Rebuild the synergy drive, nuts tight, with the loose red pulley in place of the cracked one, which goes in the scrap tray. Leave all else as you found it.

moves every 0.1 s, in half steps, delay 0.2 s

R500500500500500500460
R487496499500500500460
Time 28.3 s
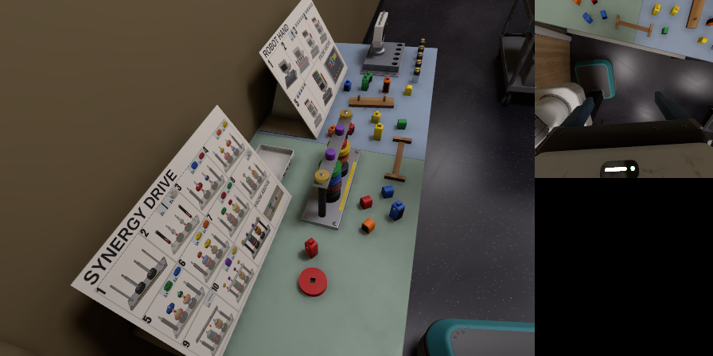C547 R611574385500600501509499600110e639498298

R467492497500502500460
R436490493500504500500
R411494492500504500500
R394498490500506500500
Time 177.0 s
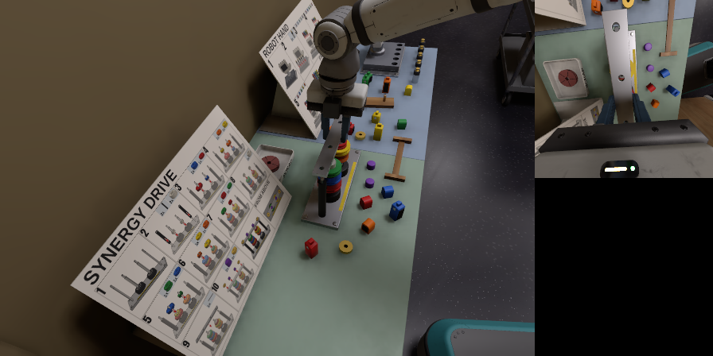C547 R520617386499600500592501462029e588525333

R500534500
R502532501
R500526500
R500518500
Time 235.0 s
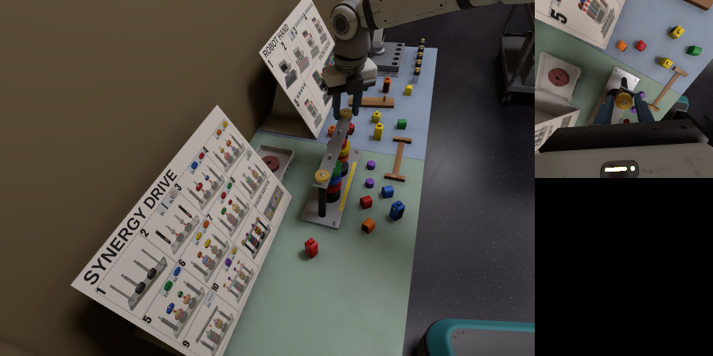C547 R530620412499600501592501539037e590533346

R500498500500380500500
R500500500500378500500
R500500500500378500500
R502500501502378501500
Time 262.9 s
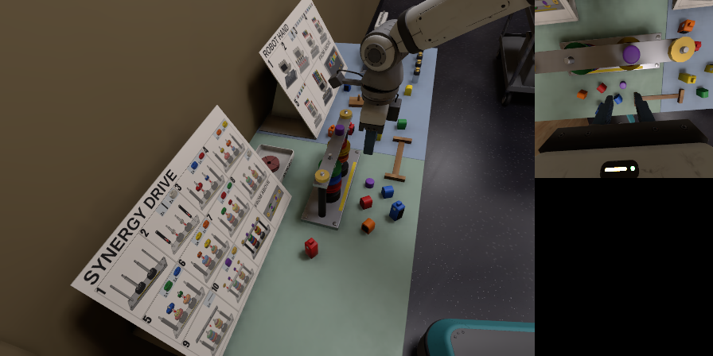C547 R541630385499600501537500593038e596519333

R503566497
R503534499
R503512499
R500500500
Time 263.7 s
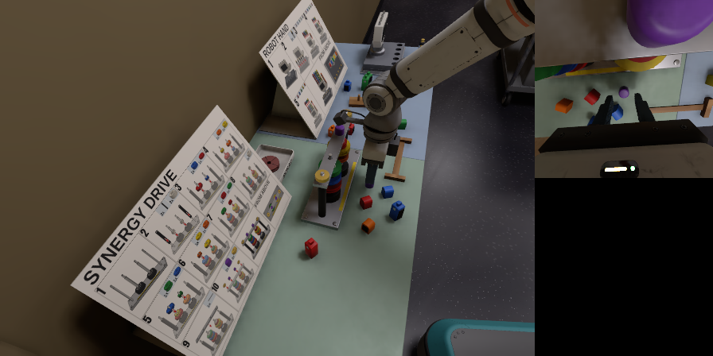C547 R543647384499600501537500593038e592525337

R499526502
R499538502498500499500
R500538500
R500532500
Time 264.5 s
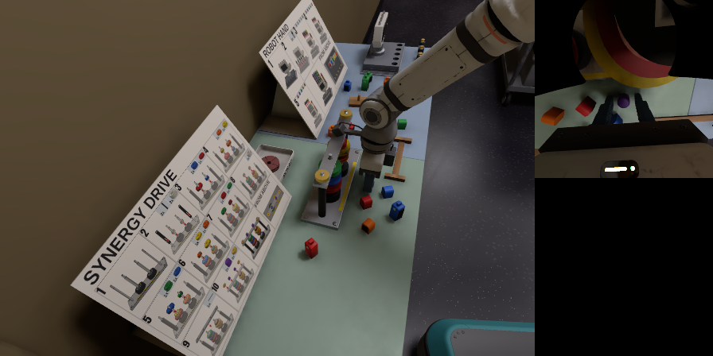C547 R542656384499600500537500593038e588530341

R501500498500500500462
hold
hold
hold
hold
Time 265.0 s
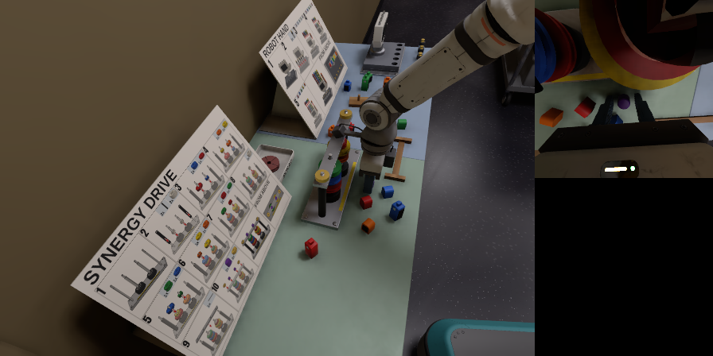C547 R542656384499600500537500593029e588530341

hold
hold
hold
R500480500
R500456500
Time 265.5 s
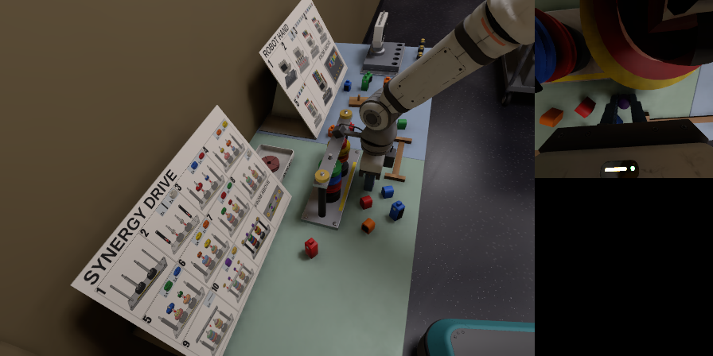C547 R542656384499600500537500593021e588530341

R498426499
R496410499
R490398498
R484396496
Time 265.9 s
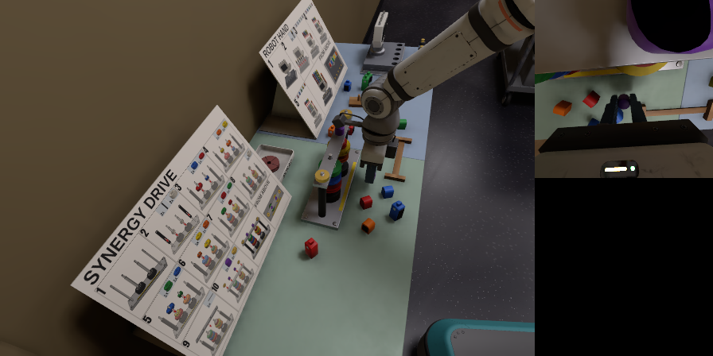C547 R542644384499600500537500593021e592524336

R473396493
R463402489
R446414485
R430430480
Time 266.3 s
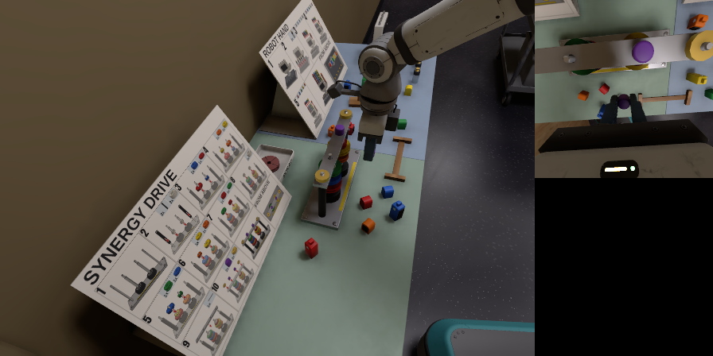C547 R537624383499600500537500593021e597517330

R415456474
R412482473
R431508479
R458522487
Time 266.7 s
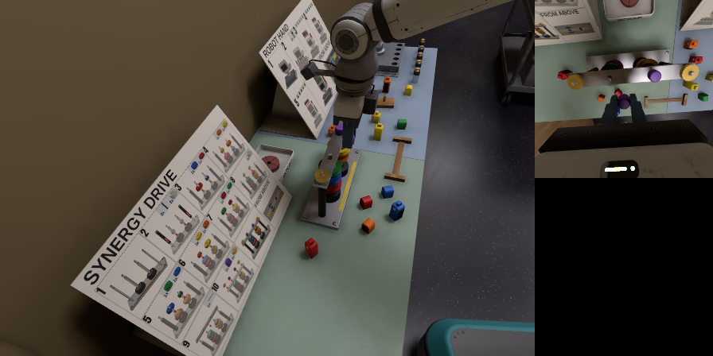C547 R522613378500600500537500593021e591520327

R483520495
hold
hold
hold
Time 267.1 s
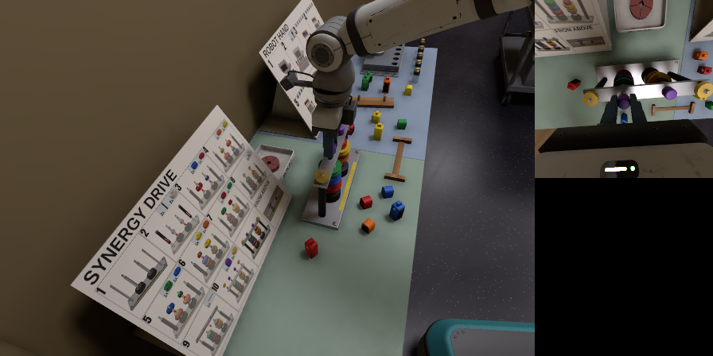C547 R516617376499600500537501593021e587523328

R502508501
R500516500502502501500
R500522500
R500520500
R500522500
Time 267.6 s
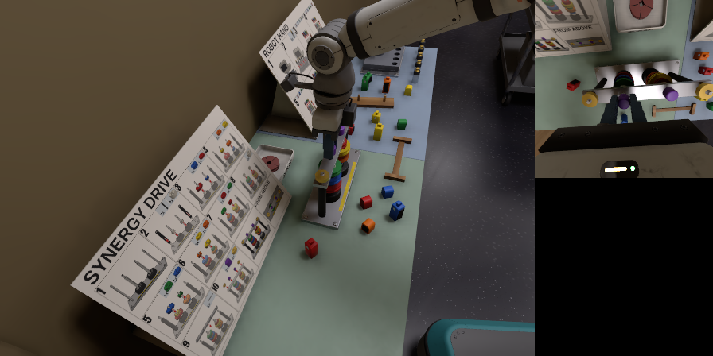C547 R516619377499600500538500592021e586523328

R500520500
R500516500
R500514500
R500504500
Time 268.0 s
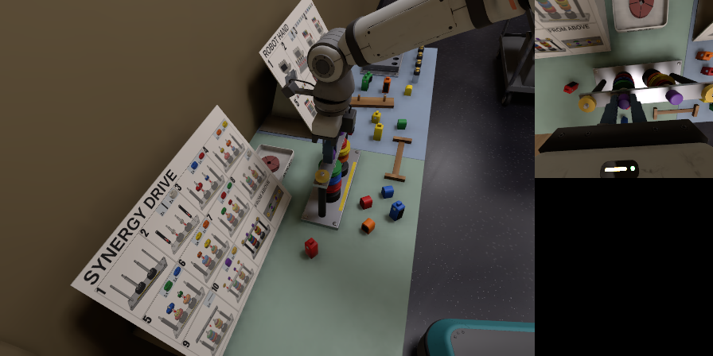C547 R516621377498600501538500592021e585524329

R500496500
R500494500
R500492500
hold
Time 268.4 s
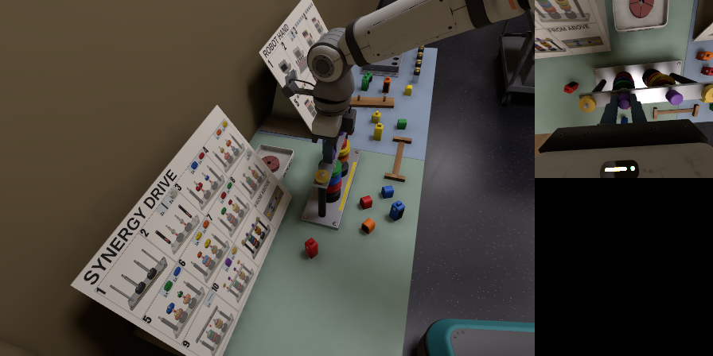C547 R516621377499600500538500592021e586524328

hold
R500492500500500500517
hold
hold
hold
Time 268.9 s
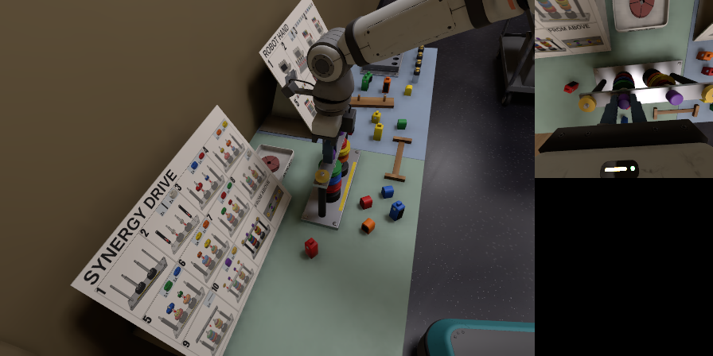C547 R516620377499600500538500592030e586524328

hold
hold
R503490499
R503468499
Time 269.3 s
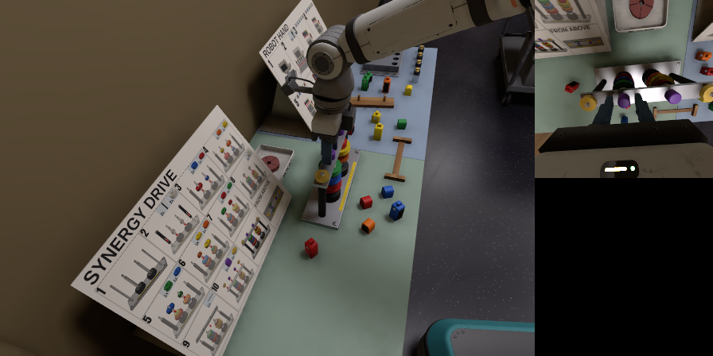C547 R516620377499600500538500592038e586524328

R507440499500500500540
R515422495500500500540
R528416490500500500540
R541418484500500500540
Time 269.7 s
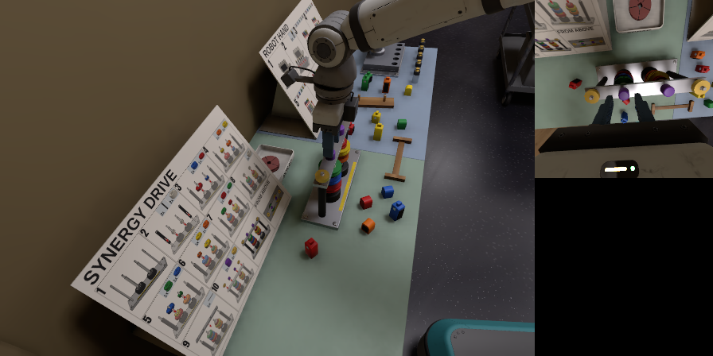C547 R517610376499600500538500592040e589520326

R556430479500500500540
R569444474501500498540
R571462473501500498540
R564476474500500500534
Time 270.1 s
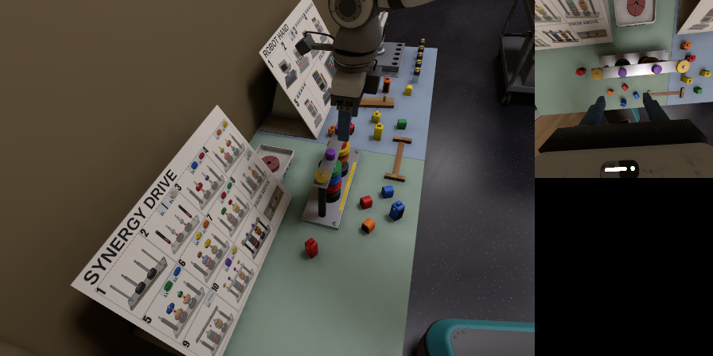C547 R528596372499600501538500592076e600511320

R545488484
R523496492
hold
R498500499
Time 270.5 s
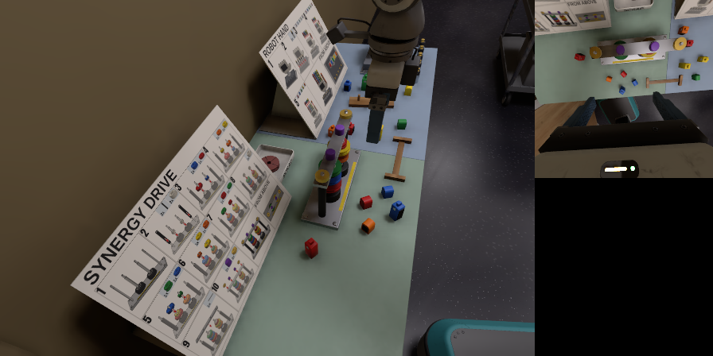C547 R537593368498600501538500592110e608506315

hold
hold
hold
hold
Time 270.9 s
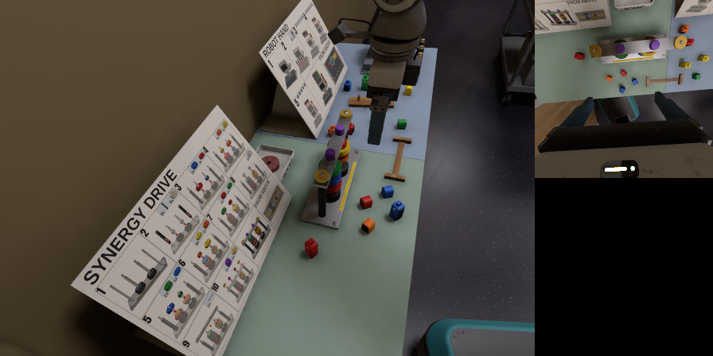C547 R537593368499600501538500592110e608506315

hold
hold
hold
hold
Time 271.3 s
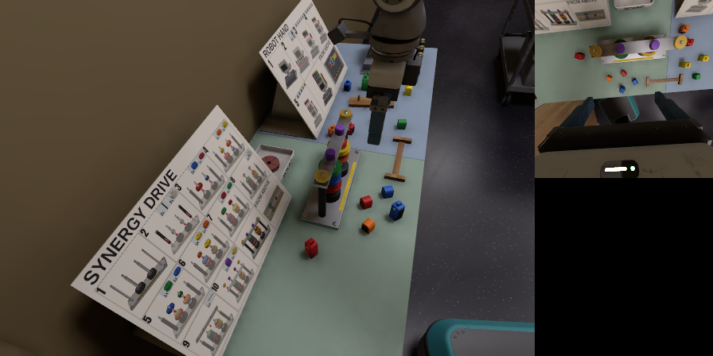C547 R537593368499600501538500592110e608506315

hold
hold
hold
hold
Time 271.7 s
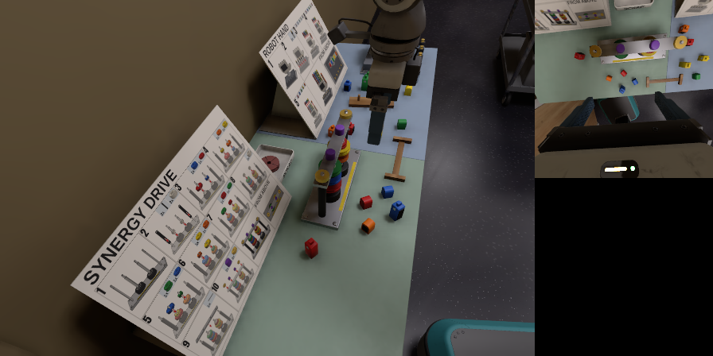C547 R537593368499600501538500592110e608506315

done
